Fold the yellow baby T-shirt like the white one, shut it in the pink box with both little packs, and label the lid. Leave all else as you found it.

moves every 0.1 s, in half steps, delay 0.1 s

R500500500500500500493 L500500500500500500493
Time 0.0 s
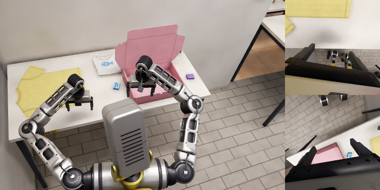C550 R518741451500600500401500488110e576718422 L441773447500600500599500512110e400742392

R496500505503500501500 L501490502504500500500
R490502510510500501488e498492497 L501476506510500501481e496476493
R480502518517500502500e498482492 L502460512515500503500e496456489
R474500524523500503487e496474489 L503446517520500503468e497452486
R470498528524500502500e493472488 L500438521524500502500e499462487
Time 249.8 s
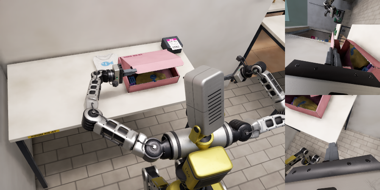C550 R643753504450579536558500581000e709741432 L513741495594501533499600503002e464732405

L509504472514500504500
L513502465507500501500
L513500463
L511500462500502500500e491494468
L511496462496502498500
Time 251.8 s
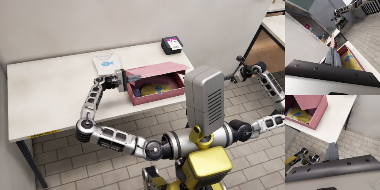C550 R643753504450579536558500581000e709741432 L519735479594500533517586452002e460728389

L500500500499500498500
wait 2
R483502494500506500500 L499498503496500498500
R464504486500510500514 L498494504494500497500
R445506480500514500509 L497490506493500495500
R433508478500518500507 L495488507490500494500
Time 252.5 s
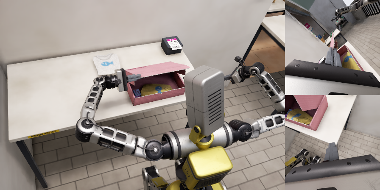C550 R639753502452579538561500579006e709741432 L519734479594500533518585450002e460728389

R427510477500520500500 L496488509488500495500
R426512475500520500510 L496488509488500495500
R424512476500520500500e478450538 L496488509488500495500
R424510476500518500508e471440542 L496490509490500494500
R427508477500518500500e459434546 L498490508490500494500
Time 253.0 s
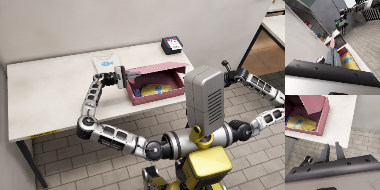C550 R620756496460579546574499567020e705732440 L518731481594500533521579442002e461726391

R428510479498518501509 L496490509490500494500
R426510482498518501500 L498490508490500494500
R422512484498518501510 L497492506490500494500
R420512485500518500500 L497492506491500496500
R421508487500518500511e403438548 L496490509491500496500
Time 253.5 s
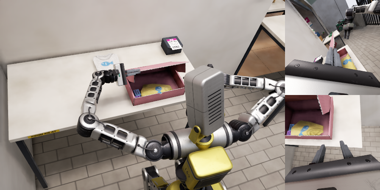C550 R600759491468580551584499554047e689714455 L517729483594500533523572435002e462725393

R422508489498516501500e397444537 L496490509488500495500
R422512491498514501510 L498490508488500495500
R421514494498512501500 L498490508488500495500
R423514498497512499509 L496490509487500493500
R422512505497510499500 L494490510485500494500
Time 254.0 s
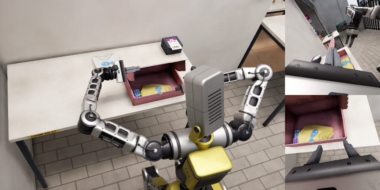C550 R579762488476580555591500541068e662701466 L516726486594500533525565428002e463723395

R422512512498508501509e410494512 L495490512485500494500
R425514522497506499500 L495490512485498494500
R430516526497506499504 L497490511485498494500
R444514523 L497492511488498495500
R463508516 L498494508491500496500
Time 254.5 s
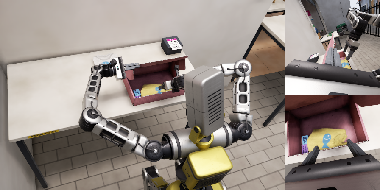C550 R558766492481582554594500533090e637701470 L515723489594500533528554421002e464721398

R483502510500500500500 L498498505
hold
R499500503
R501500502
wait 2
R497506511500502500503
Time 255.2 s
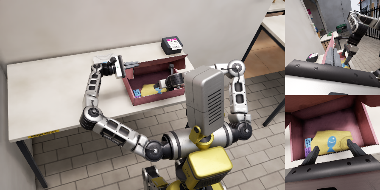C550 R553767495482582554595500533090e632702471 L515722490594500533529551419002e465721399

R493514520500504500509
R489524529497508499500
R487530535497510499500
R487534537497510499500
R488538536497510499500
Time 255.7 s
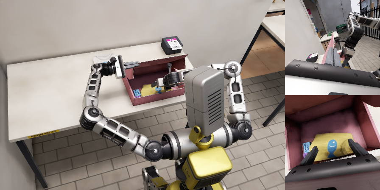C550 R551772501485583554596500528099e629706472 L515722490594500533529551419002e465721399

R489540534497510499500
R488540532497508499504
R490542531495506498500
R492544527493502499500
R494536522491500500497
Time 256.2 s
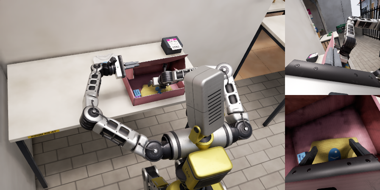C550 R548782510490585552598499520103e622714475 L515722490594500533529551419002e465721399

R494526515493500499500
R497518506
R499514503
R499512503
R499510503
